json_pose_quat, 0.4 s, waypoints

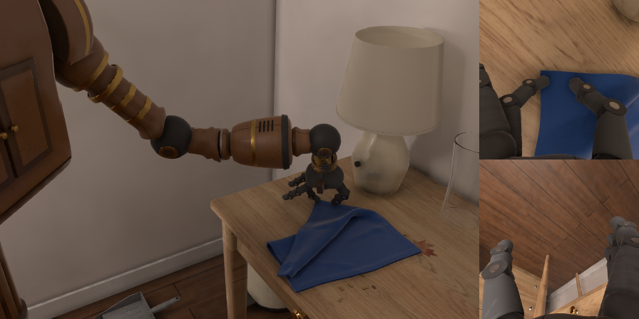R 579 -237 18, 0 0 -100, 0 100 0, 126, tips 0 -75 145, 23 74 147, 0 74 147, -23 74 147. L 586 543 24, 4 39 -92, 99 -11 0, 26, tips 0 23 145, 23 -98 133, 0 -21 147, -23 -101 131. Camera 651 -502 722, -24 84 -49, 96 27 -1
{"right": {"position": [0.579, -0.237, 0.018], "rotation": [0.000, 0.000, -1.000, 0.000], "gripper": 0.126, "thumb": [0.000, -0.075, 0.145], "index": [0.023, 0.074, 0.147], "middle": [0.000, 0.074, 0.147], "ring": [-0.023, 0.074, 0.147]}, "left": {"position": [0.586, 0.543, 0.024], "rotation": [0.132, -0.728, -0.656, -0.149], "gripper": 0.026, "thumb": [0.000, 0.023, 0.145], "index": [0.023, -0.098, 0.133], "middle": [0.000, -0.021, 0.147], "ring": [-0.023, -0.101, 0.131]}}

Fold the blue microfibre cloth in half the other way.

{"left": {"position": [0.586, 0.543, 0.014], "gripper": 0.027, "thumb": [0.000, 0.024, 0.145], "index": [0.023, -0.103, 0.128], "ring": [-0.023, -0.103, 0.129]}}
